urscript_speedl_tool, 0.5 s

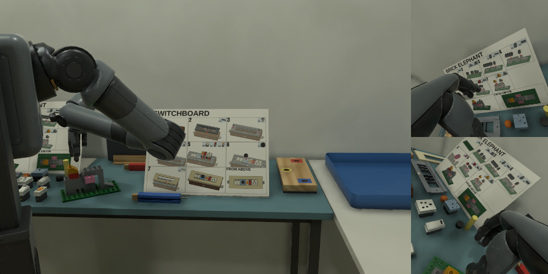R -463 400 1238, -8 100 -4, -40 1 92, 42, tips 17 17 124, 26 75 125, 6 76 125, -13 42 61. L -655 242 1280, 0 100 0, 38 0 -92, 96, tips 17 13 122, 29 -106 123, 6 -107 125, -18 -107 121. Base. Camera 1286, -1 27 96, 100 3 0

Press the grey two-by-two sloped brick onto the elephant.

speedl(in_tool([-0.108, 0.192, 0.092, -0.02, 0.45, 0.13]), a=5) # right
rq_move(127) # right
set_thumb([0.000, 0.000, 0.000]) # right
set_index([0.000, 0.000, 0.000]) # right
set_middle([0.000, 0.000, 0.000]) # right
set_ring([0.000, -0.003, 0.006]) # right
speedl(in_tool([0.000, 0.000, 0.000, 0.00, 0.00, 0.00]), a=5) # left
rq_move(0) # left
set_thumb([0.000, 0.000, 0.000]) # left
set_index([0.000, 0.000, 0.000]) # left
set_middle([0.000, 0.000, 0.000]) # left
set_ring([0.000, 0.000, 0.000]) # left
set_base([0.000, 0.000, 0.000])
